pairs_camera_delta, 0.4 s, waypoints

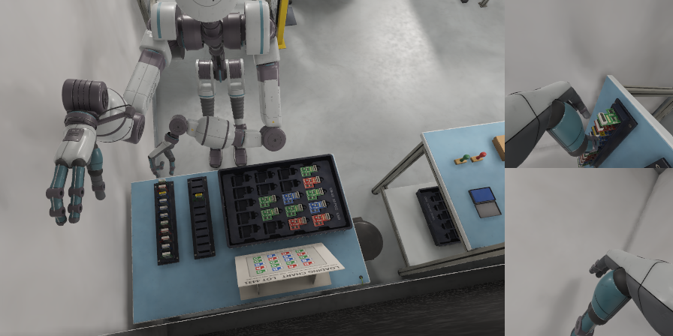R -356 75 699, 3 98 22, 4 22 -98, 119, tips 21 -14 152, 30 130 154, 6 130 154. L -420 23 1558, 13 92 36, 98 -17 9, 26, tips 22 -26 153, 22 -90 154, 9 -54 92. Base. Camera 1582, 2 -40 -92

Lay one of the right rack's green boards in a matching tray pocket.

R: position x=-1 y=+0 z=+1 rotation rx=+0.7 ry=-0.1 rz=+0.0 thumb thumb_x=+0 thumb_y=+0 thumb_z=+0 index index_x=+0 index_y=+0 index_z=+0 middle middle_x=+0 middle_y=+0 middle_z=+0 | L: position x=-29 y=+10 z=+14 rotation rx=+0.1 ry=+0.3 rz=+0.6 thumb thumb_x=+0 thumb_y=+1 thumb_z=+0 index index_x=-1 index_y=+0 index_z=+0 middle middle_x=+0 middle_y=+0 middle_z=+0 | base forward=+0 left=+0 turn_left=+0.0
